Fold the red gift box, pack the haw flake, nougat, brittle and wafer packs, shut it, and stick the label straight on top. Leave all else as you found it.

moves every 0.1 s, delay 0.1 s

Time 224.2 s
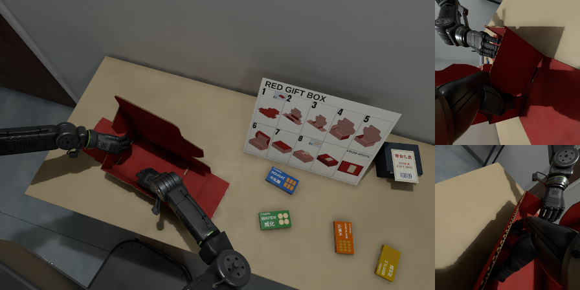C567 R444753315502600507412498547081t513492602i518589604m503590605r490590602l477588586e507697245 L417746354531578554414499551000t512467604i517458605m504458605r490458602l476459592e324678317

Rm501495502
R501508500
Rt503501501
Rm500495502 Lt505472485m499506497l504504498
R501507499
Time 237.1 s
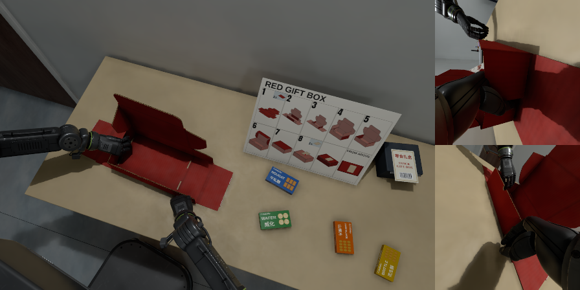C567 R470745294498600507463493593003t513531604i518547605m504547605r489548602l477549591e523691210 L417751354531578553414500551000t511466604i517457605m504457605r490458602l476459592e325680317

R503500503500499500500 L500508499
R508499507500498500500
R513499512500496500500
R517499517500495500500
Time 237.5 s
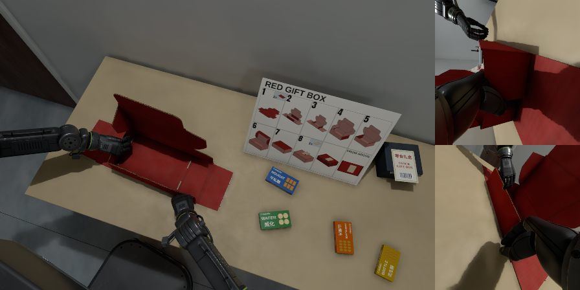C567 R472745295497600507461493592003t513531604i518547605m504547605r489548602l477549591e524690211 L417751354532578553414500551000t511466604i517456605m504457605r490458602l476459592e325680317

R517498521501495501500r500500501
R515498523501495501500
R511497526501494500500
R506497528500493500500
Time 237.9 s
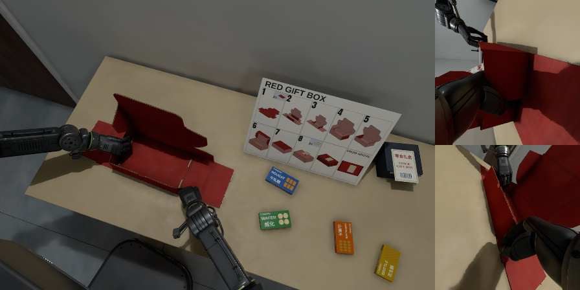C567 R478745303496600507455492589003t513531604i518547605m504546605r489548603l477549591e525688216 L417751354531578553414500551000t511466603i517456605m504457605r490458602l476459592e325681317

R501497529500491500500
R497498529500488500500
R493498527500486500500
R489499524500484500500
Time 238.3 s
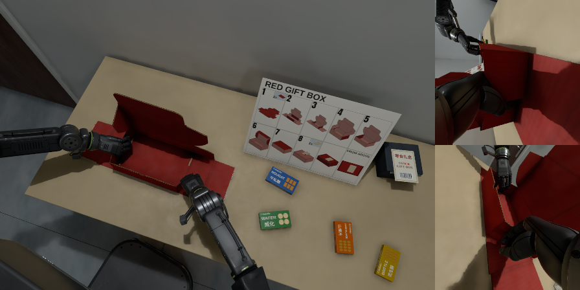C567 R477744312495600507444492583003t513531604i518547605m504546605r489548603l477549591e524687226 L417751354531578553414500551000t511466603i517456605m504457605r490458602l476459592e325680317

R485499521500482500500m499502500
R482500518500481500500
R479500516500481500500m500501500
R478501513500482499500m500499500e488500527
